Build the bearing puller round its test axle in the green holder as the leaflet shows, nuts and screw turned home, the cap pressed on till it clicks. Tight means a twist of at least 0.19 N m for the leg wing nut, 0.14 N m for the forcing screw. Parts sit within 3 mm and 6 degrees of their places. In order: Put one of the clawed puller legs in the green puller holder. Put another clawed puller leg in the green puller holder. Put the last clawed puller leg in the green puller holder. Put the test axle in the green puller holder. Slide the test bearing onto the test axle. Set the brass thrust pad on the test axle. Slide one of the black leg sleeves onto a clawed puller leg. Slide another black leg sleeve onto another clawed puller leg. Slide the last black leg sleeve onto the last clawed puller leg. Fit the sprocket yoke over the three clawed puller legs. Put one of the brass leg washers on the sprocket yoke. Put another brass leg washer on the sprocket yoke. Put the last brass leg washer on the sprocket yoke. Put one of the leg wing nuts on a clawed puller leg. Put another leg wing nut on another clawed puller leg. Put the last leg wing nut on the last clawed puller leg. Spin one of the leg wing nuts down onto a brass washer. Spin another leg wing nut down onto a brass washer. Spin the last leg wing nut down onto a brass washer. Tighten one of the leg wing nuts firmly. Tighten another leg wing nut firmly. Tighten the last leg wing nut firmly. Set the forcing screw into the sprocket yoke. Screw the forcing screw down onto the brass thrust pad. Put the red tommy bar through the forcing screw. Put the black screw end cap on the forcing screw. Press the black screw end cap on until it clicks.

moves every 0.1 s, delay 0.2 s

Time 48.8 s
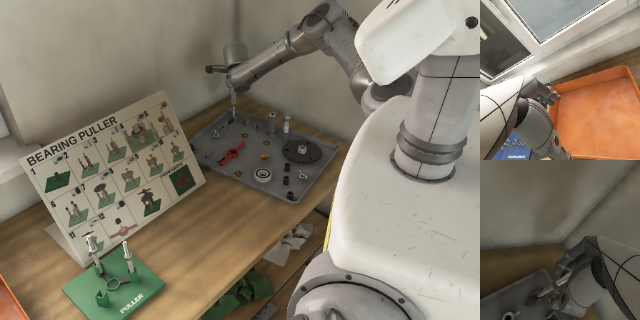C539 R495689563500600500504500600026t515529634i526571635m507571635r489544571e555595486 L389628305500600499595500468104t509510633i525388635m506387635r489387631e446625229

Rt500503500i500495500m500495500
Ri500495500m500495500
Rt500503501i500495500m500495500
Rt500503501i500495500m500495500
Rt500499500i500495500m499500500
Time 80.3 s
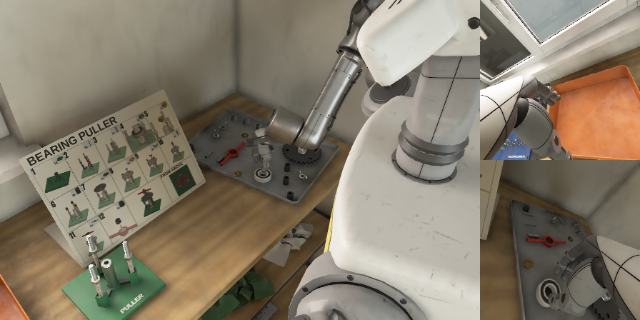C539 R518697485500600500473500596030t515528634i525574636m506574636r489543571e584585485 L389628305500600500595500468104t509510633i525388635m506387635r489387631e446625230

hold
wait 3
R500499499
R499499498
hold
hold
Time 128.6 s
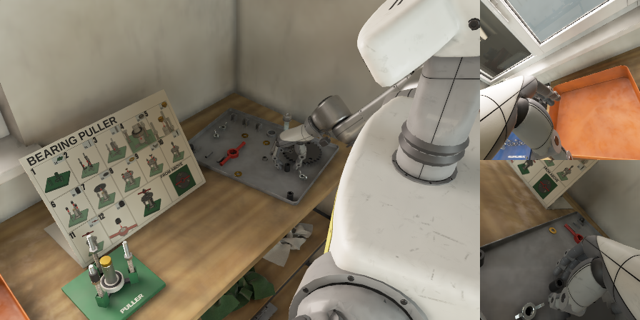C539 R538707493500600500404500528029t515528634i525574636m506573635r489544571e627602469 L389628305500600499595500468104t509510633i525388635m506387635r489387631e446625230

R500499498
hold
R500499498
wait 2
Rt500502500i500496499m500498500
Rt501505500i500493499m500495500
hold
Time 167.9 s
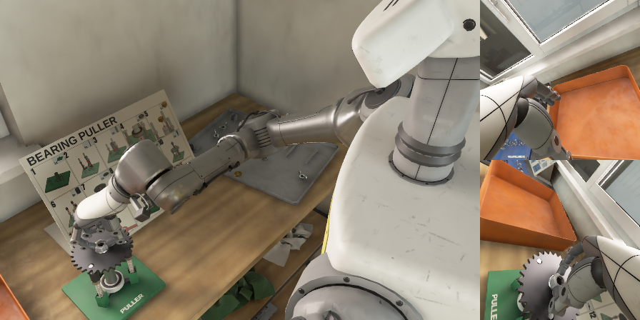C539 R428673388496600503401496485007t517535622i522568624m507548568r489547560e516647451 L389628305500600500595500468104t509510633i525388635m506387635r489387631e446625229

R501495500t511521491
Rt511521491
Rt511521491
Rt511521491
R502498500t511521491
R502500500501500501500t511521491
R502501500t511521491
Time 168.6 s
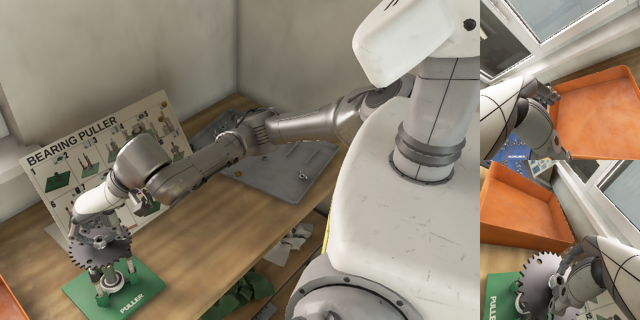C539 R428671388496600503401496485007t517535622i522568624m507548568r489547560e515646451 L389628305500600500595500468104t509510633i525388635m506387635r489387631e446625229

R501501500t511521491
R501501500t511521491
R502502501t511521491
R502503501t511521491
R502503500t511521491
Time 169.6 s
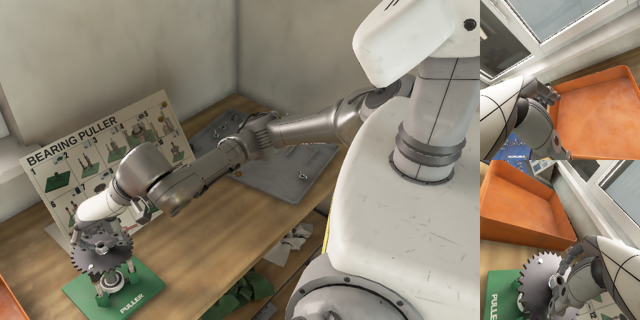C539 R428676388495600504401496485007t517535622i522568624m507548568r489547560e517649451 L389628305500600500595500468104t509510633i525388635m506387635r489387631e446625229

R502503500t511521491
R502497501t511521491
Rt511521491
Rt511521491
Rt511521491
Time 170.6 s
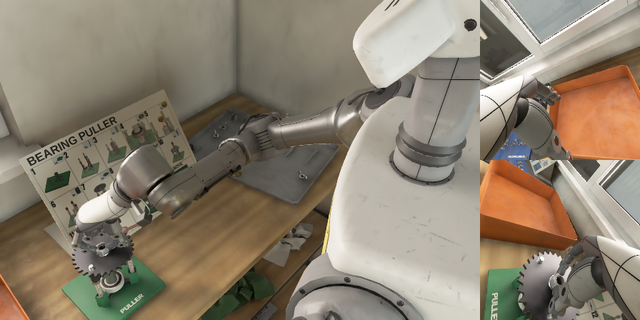C539 R428677388495600504401496485007t517535622i522568624m507548568r489547560e517649450 L389628305500600500595500468104t509510633i525388635m506387635r489387631e446625229

R501501500t511521491
R501502500t511521491
Rt511521491
R501498501t511521491
R502497501t511521491
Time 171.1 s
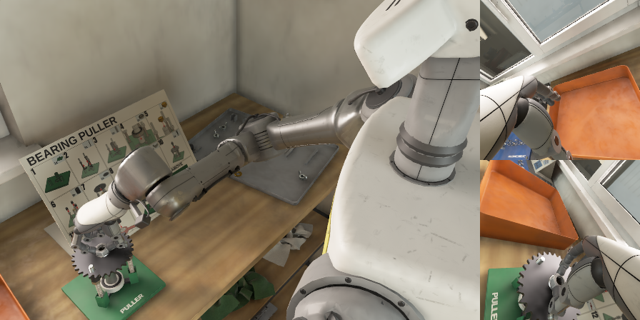C539 R428678387496600506401497485007t517535622i522568624m507548568r489547560e516649450 L389628305500600500595500468104t509510633i525388635m506387635r489387631e446625229

Rt511521491
Rt511521491
Rt511521491
Rt511521491
R501500501t509518493i500479490
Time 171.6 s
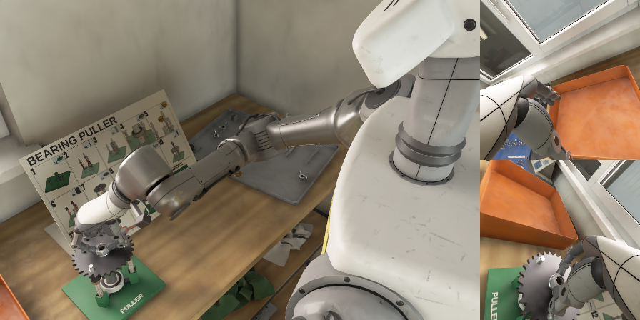C539 R428677388496600505401496485007t517535622i522568624m507548568r489547560e517649450 L389628305500600500595500468104t509510633i525388635m506387635r489387631e446625229

R501499501t504508498i499492497
Rt500500499i501500500
Rt500500499
Rt500500499i502500499
Rt500499499i501501499
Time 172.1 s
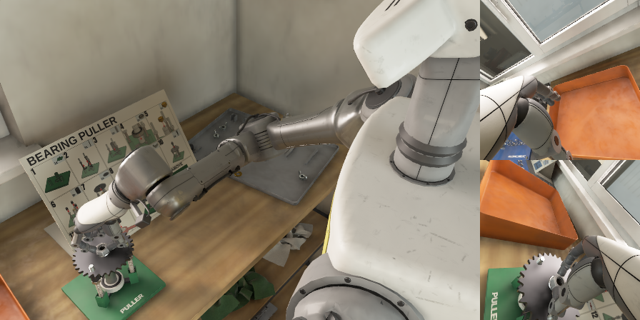C539 R428677388496600505401496485009t517533622i521570624m507548568r489547560e517649450 L389628305500600500595500468104t509510633i525388635m506387635r489387631e446625229

R502498500t500498500i501502500
R502490501t500497500i501503500
R503481502500501500500i500502500
R511481514499503500500i499500500m500499504r500499503
R521488528499505500500i497499500m500499506r500497506
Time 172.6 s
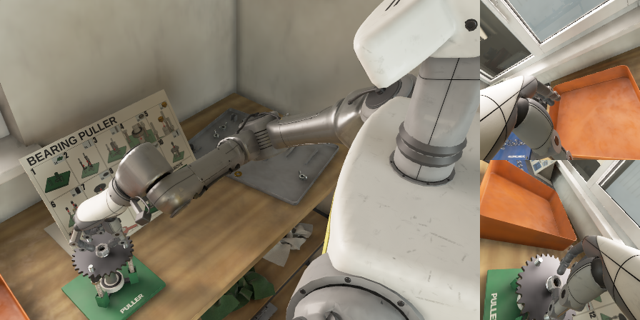C539 R429673388495600505401496486014t516531622i522573624m507548568r489547560e516647451 L389628305500600500595500468104t509510633i525388635m506387635r489387631e446625229

R528498538499507500500t500499500m500500506r500497507
R530507541499507499500i497500500m500500507r500498507
R530512541500507499500m500500506
R530513540500507499500m500500505r500500503e542499521
R530513540500507499500e543496520
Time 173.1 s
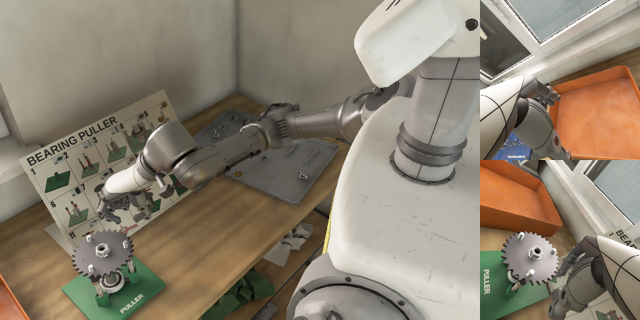C539 R442673407496600504400496498014t516529622i518572624m507547577r489543569e534648462 L389628305500600500595500468104t509510633i525388635m506387635r489387631e446625229

R529513541500507499500r500500501
R530513541499507500500
R530514541499507500500
R530514540500507499500
R530513540500507499500
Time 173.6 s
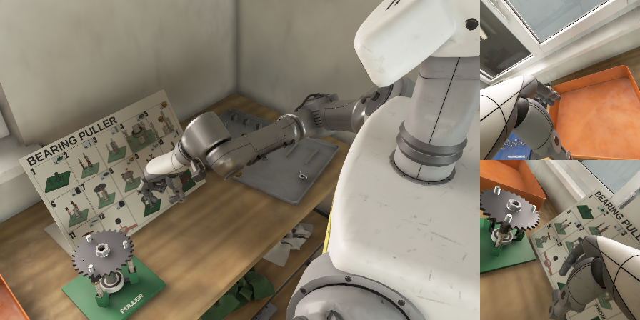C539 R458681430497600503401497511014t516529622i518572624m507547580r489543571e560646471 L389628305500600500595500468104t509510633i525388635m506387635r489387631e446625229

R529513540499507500500
R529513540499507500500e539484507
R530513540500507499500
R530513540500507499500
R530513540500507500500
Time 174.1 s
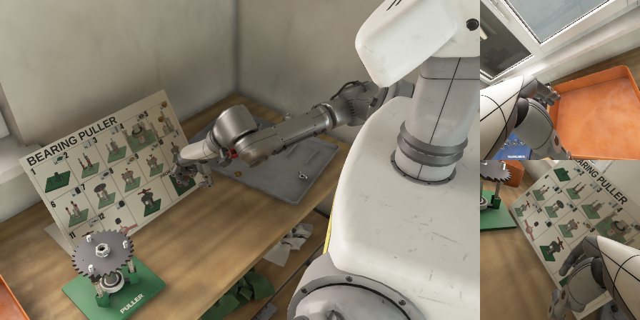C539 R474689452499600502403498524014t516529622i518572624m507547580r489543571e583638475 L389628305500600500595500468104t509510633i525388635m506387635r489387631e446625230

R530513540500507500500
R530513540499508500500
R529513540499508500500
R527512537500507500500
R525511534500506500500
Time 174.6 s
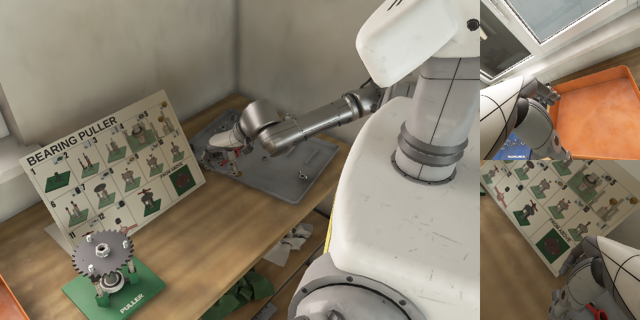C539 R490696475499600500407499538014t516529622i518572624m507547580r489543571e601629475 L389628305500600500595500468104t509510633i525388635m506387635r489387631e446625230

R521509527500505500500
R516506519
R509503511501502500500
R503500504e498498501
Re497497502
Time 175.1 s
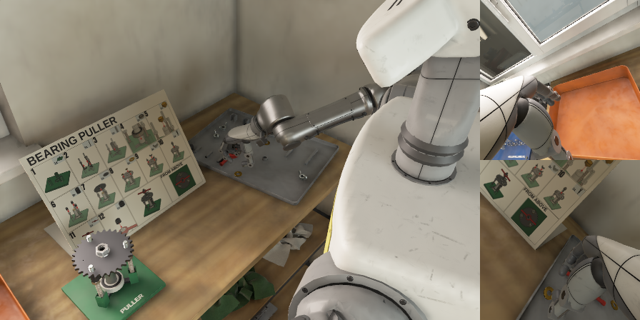C539 R499701488499600500410499544014t516529622i518572624m507547580r489543571e608625474 L389628305500600500595500468104t509510633i525388635m506387635r489387631e446625230

hold
Rt500499501i500501500
R500505498500500499500t499497501i499502500
R500514498
R500519498t500498500
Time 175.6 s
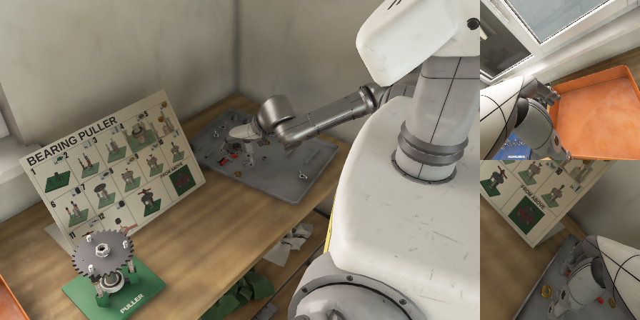C539 R500702488500600500411500545016t516528622i518573624m507547580r489543571e607625474 L389628305500600499595500468104t509510633i525388635m506387635r489387631e446625230

R501520498
R501517499500500500500
R501512499
R500506499
R501502499
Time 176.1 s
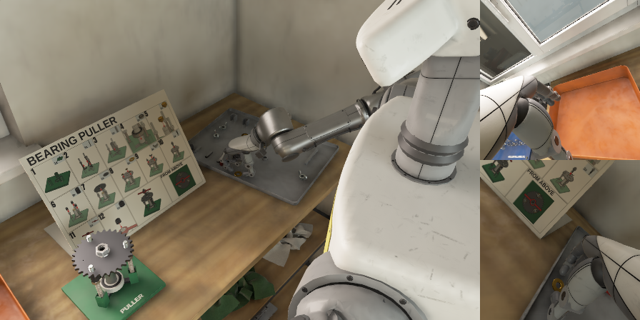C539 R499711488500600500411500545018t516526622i517574624m507547580r489543571e606633472 L389628305500600499595500468104t509510633i525388635m506387635r489387631e446625230

hold
Ri500501501
Rt500501500i500500501
Rt501505500i501496501
hold
Rt501505500i501495500
Rt501505500i500495500
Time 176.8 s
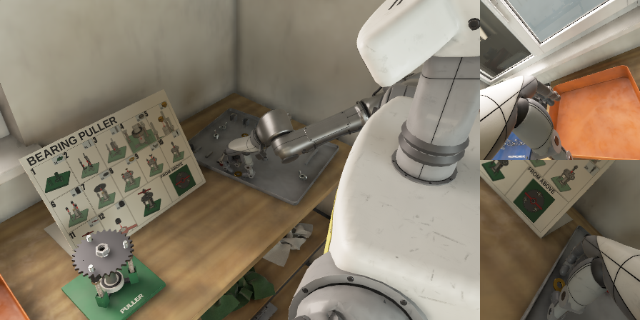C539 R499711488500600500411500545014t516529622i518572624m507547580r489543571e606633471 L389628305500600500595500468104t509510633i525388635m506387635r489387631e446625230

Rt501505500i500495500
Rt501505500
Rt500501500i500500501
Rt500503499i500497499m500500499r500500499
Rm500500496r500500497
Rt500504499
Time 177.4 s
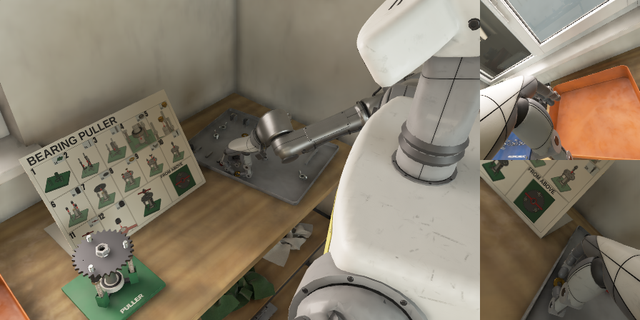C539 R499711488500600500411500545007t517534623i518568623m507547580r489543571e606633471 L389628305500600500595500468104t509510633i525388635m506387635r489387631e446625230

Rm500500497r500500497
Rm500500497r500501497
hold
hold
R501496499
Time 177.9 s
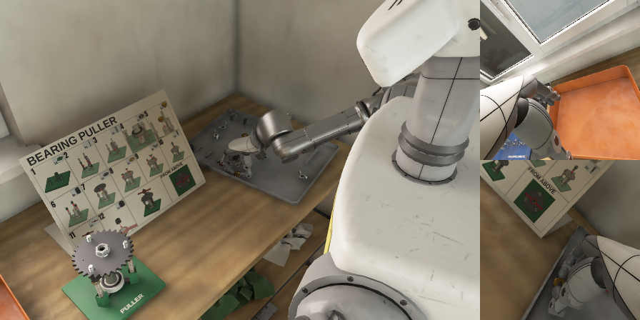C539 R499712488500600500411500545007t517534622i518568623m507548574r489544566e606633471 L389628305500600500595500468104t509510633i525388635m506387635r489387631e446625230

R501490499
R498480495
R494472488
R486472477
R478476466
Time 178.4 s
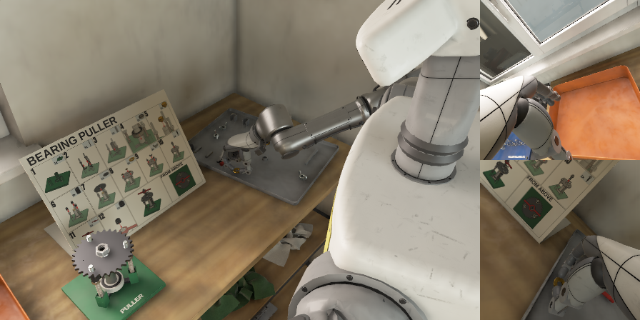C539 R498704485500600500411500545007t517535623i518568624m507548573r489544566e606629473 L389628305500600499595500468104t509510633i525388635m506387635r489387631e446625230

R474480460
R473484457
R473486457
R473486457t500503499i501496499
R473486457e459521497
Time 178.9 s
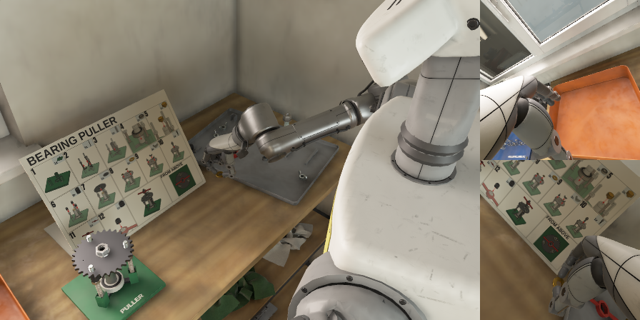C539 R484694464500600500411500545006t517535623i518568624m507548573r489544566e594639473 L389628305500600499595500468104t509510633i525388635m506387635r489387631e446625230

R472486457
R472487457
R473486457
R474486457
R474486457e449514485
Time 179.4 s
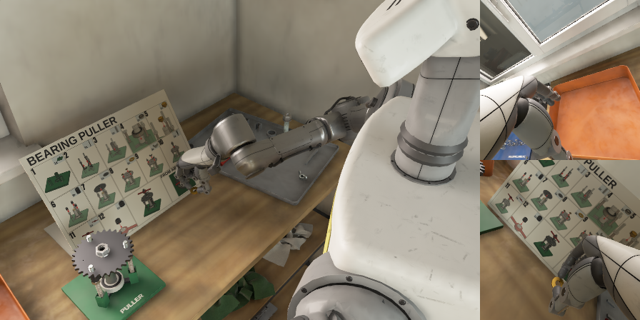C539 R469687440500600500411500545006t517535623i519567624m507548573r489544566e570651469 L389628305500600499595500468104t509510633i525388635m506387635r489387631e446625230

R473486458e448510483
R473487458e448509480
R473487457499499500500
R474486457
R474486458
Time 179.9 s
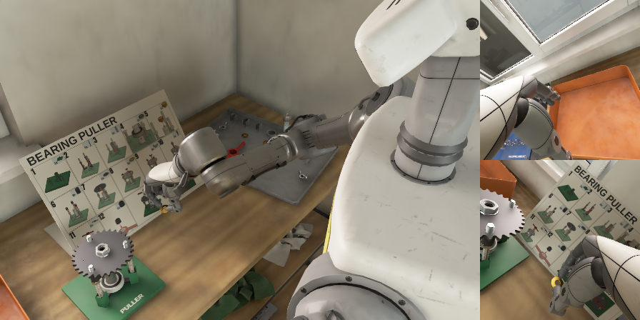C539 R453680417500600500410500545006t517535623i519567624m507548573r489544566e542657458 L389628305500600499595500468104t509510633i525388635m506387635r489387631e446625230

R474486458
R473486458e453495470
R473486458e455492470
R474487459e460491468
R476488460e464491467
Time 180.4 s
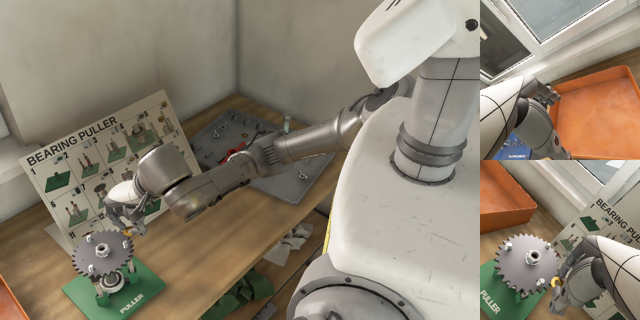C539 R438672393501600500410501544006t517535623i519567624m507548573r489544566e517657441 L389628305500600499595500468104t509510633i525388635m506387635r489387631e446625230

R479492465e471492471
R482497470
R488503480
R494508490
R498506497
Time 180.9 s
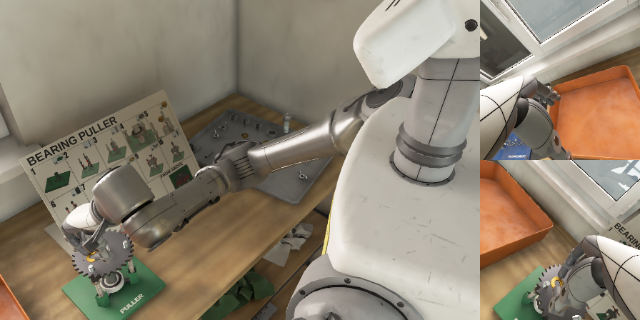C539 R426670375501600500410501544006t517535623i519567624m507548573r489544566e502653427 L389628305500600500595500468104t509510633i525388635m506387635r489387631e446625230

hold
R502499500
hold
hold
R501501501
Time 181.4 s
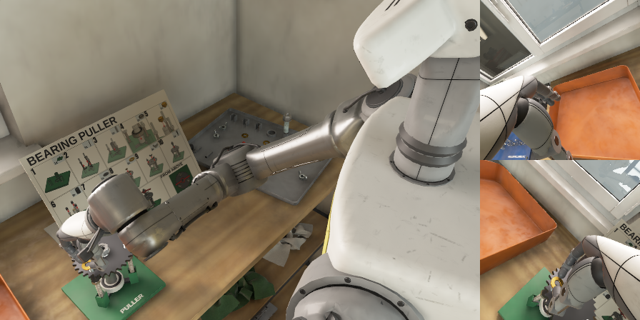C539 R426672374500600500410500544006t517535623i519567624m507548573r489544566e503654426 L389628305500600500595500468104t509510633i525388635m506387635r489387631e446625230

R501502502
R502502503
R502502503
R502502503
R502503503
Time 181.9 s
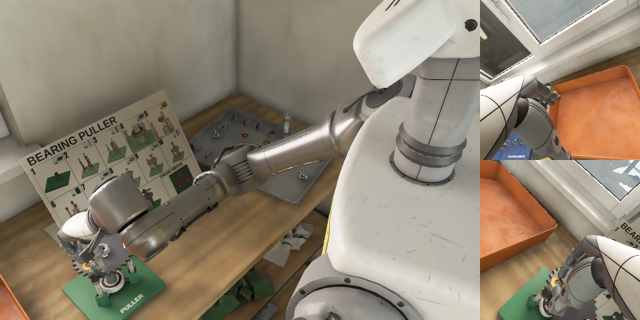C539 R426673375500600499410500544006t517535623i519567624m507548573r489544566e503655426 L389628305500600500595500468104t509510633i525388635m506387635r489387631e446625230

R501503502
R501504501
R501504500
R502504501
R502504501
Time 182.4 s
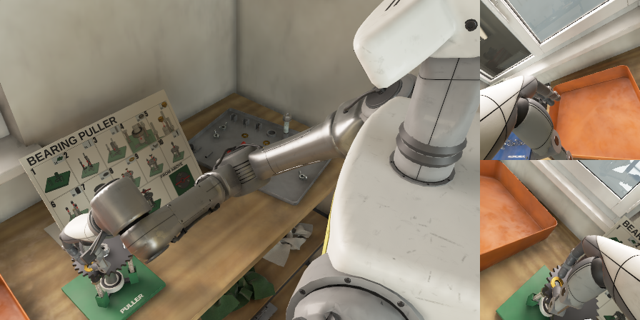C539 R426676375500600499410500544006t517535623i519567624m507548573r489544566e504656427 L389628305500600500595500468104t509510633i525388635m506387635r489387631e446625230

R501504501
R501504500
R501504500
R501503500
hold
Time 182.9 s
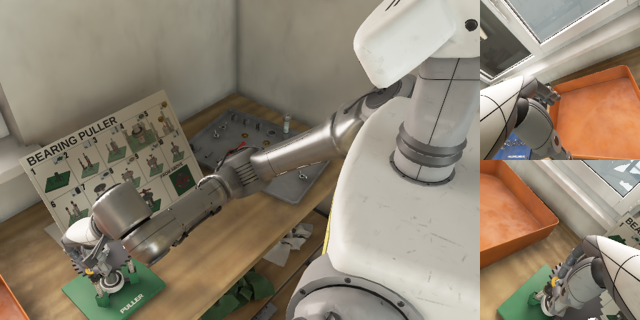C539 R426678375500600500410500544006t517535623i519567623m507548573r489544566e505657427 L389628305500600500595500468104t509510633i525388635m506387635r489387631e446625230

hold
Rt500502499i500498499
R502500501t500501500i500499500
Rt500499500i500501500
R502498501
R503489502t500498500i500502500
R506479507t500497500i500502500m500500501r500500501e495491506
R515482521t499495500i499506500m500500503r500499503e506494519
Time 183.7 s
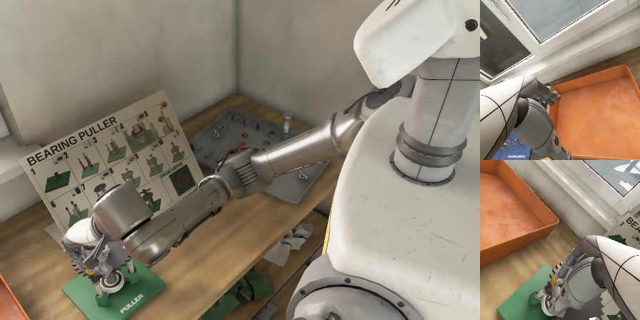C539 R426678376500600499410500544007t517534622i519567623m507548573r489544566e505656427 L389628305500600500595500468104t509510633i525388635m506387635r489387631e446625230

R525491536t499494500i499506501m500500505r500499504e521501529
R531500544m500500505r500499504e531505534
R531505545e536505534
R531508545501500499500i500501500e540504534
R531509545e543501533
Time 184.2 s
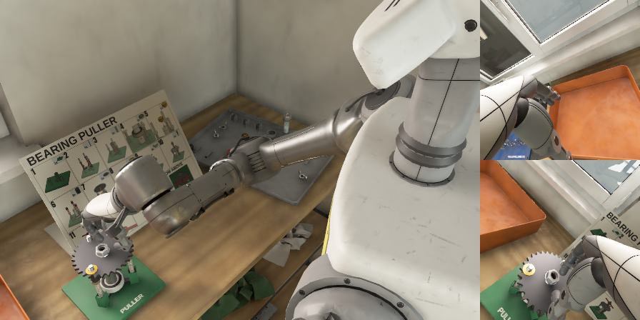C539 R437673392500600499410500544017t516527622i518574624m507547579r489543570e518657443 L389628305500600500595500468104t509510633i525388635m506387635r489387631e446625230

R532510545m500500501r500500501e546500532
R531509545e548497530
R531509546e549494528
R529508546e549490526
R528509547e550488524
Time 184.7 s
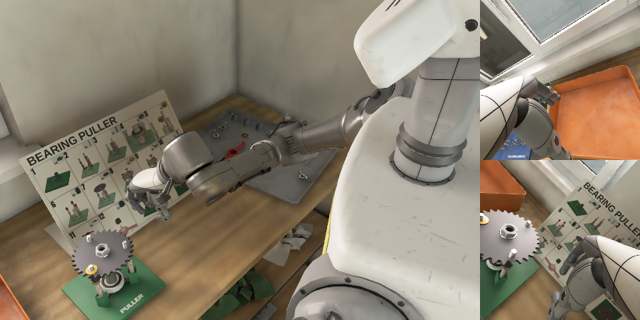C539 R453678416500600500410500544018t516527622i518575624m507547580r489543571e544656460 L389628305500600500595500468104t509510633i525388635m506387635r489387631e446625229

R527509547e549485521
R527509547e548482519
R525508547e546479516
R525508549
R524509549
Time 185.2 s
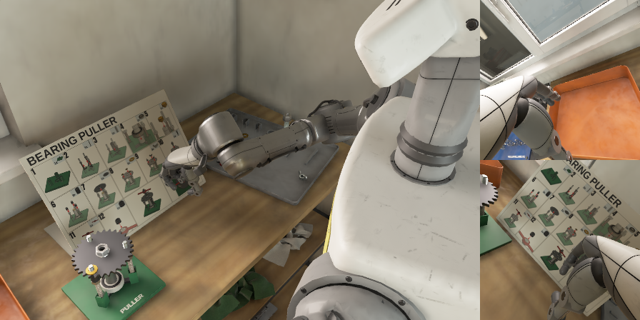C539 R468683442501600500410501544018t516527622i518575624m507547580r489543572e572647471 L389628305500600500595500468104t509510633i525388635m506387635r489387631e446625229

R523509549
R522508549
R522508549
R522508549
R521508549e519476505
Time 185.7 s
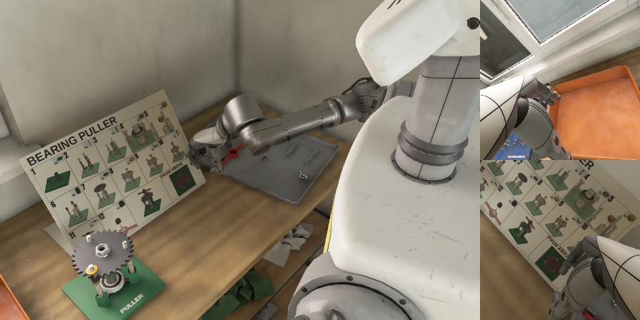C539 R480688470501600500410501544018t516527622i518575624m507547580r489543572e592634476 L389628305500600500595500468104t509510633i525388635m506387635r489387631e446625229

R521509549
R520508550
R520508550
R520508550
R520509549
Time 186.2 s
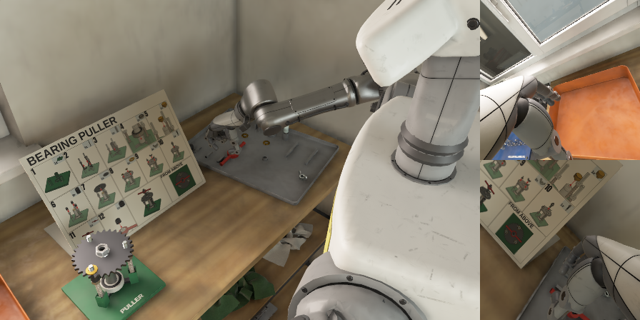C539 R491693498501600500410501544018t516527622i518575624m507547580r489543572e600622478 L389628305500600500595500468104t509510633i525388635m506387635r489387631e446625230

R519508550
R518507549
R517506546
R515506541
R512504532
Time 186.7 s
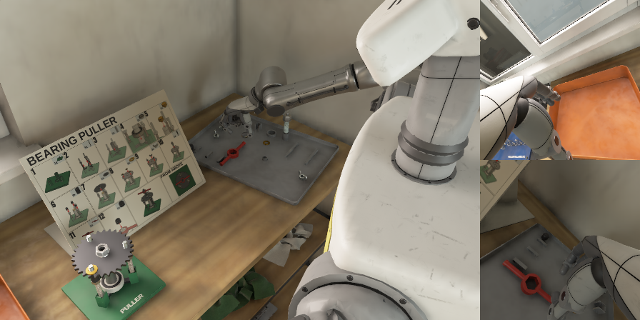C539 R501699525500600499410501544018t516527622i518575624m507547580r489543572e598616480 L389628305500600499595500468104t509510633i525388635m506387635r489387631e446625230

R509503522
R505501511
hold
R501498499
hold
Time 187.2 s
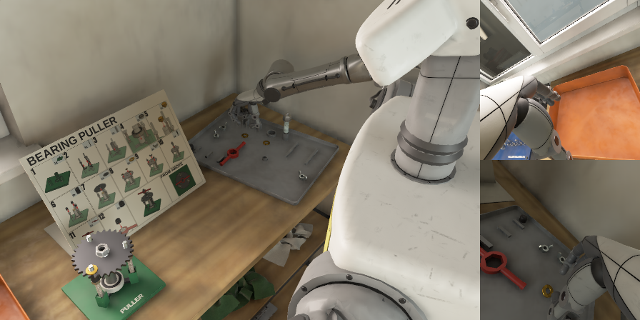C539 R505701539500600500410500544018t516527622i518575624m507547580r489543572e594615481 L389628306500600499595500468104t509510633i525388635m506387635r489387631e446625230

R500500499
R500507498
R500514498
R501518498
R501518498
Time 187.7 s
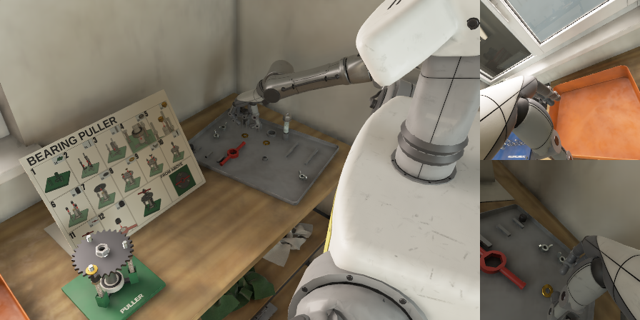C539 R505703538501600500410501544018t516527622i518575624m507547580r489543572e593618481 L389628305500600499595500468104t509510633i525388635m506387635r489387631e446625230

R501515498
R500510499
R500504499
R501500499501500500500
Ri499501500
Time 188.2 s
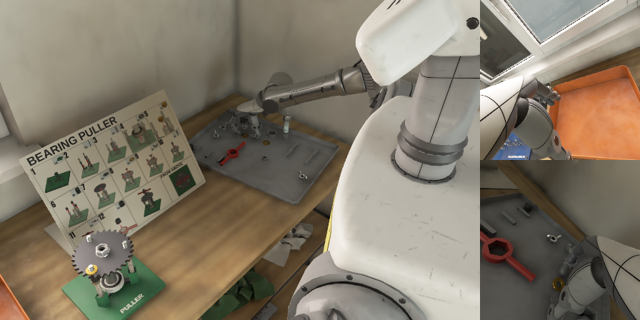C539 R505712538500600500410500544018t516527622i518574623m507547580r489543572e591623480 L389628305500600499595500468104t509510633i525388635m506387635r489387631e446625230

hold
Rt501502500i500499501
Rt501505500i501496501
hold
Rt501505500i500495500
Rt501505500i500495500
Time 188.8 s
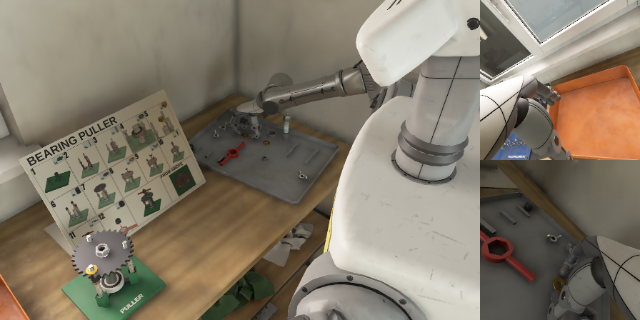C539 R505711538500600501410500544014t516530622i518572624m507547580r489543572e592623480 L389628305500600499595500468104t509510633i525388635m506387635r489387631e446625230

Rt501505500i500495500
Rt501505500i501495500
Rt500501500i500499500
Rt500504498i500497498m500500498r500501498
Rm500500496r500500497
Ri501496499r500500497
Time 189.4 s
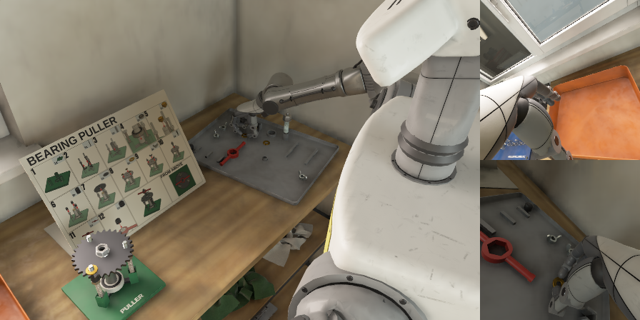C539 R505711538500600501410500544006t517535623i518568624m507547580r489543571e592623480 L389628305500600499595500468104t509510633i525388635m506387635r489387631e446625230

Rm500500497r500500497
Rm500500497r500500497
hold
Rm500500498r500501498
R501498498
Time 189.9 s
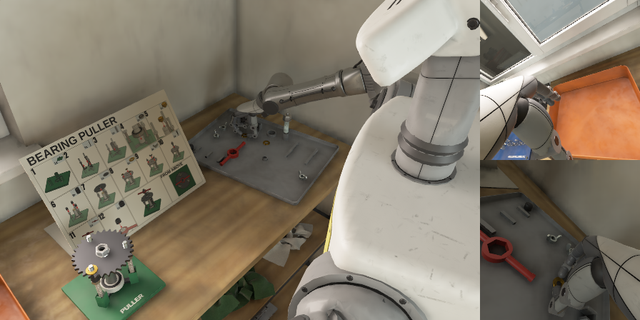C539 R505711538500600501410500544006t517535622i518568624m507547575r489543566e592623480 L389628305500600499595500468104t509510633i525388635m506387635r489387631e446625230

R501492498
R499484495
R497476486500499500500
R495474473500497500500
R492478460500497500500
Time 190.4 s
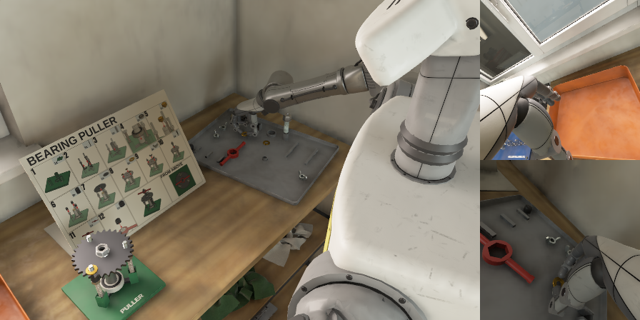C539 R505707537500600501410500544006t517535622i519568624m507547573r489545565e595619480 L389628306500600499595500468104t509510633i525388635m506387635r489387631e446625230

R489483450500497500500
R488488446499496501500
R489490445499496501500
R489491445499496500500
R488490446499496500500
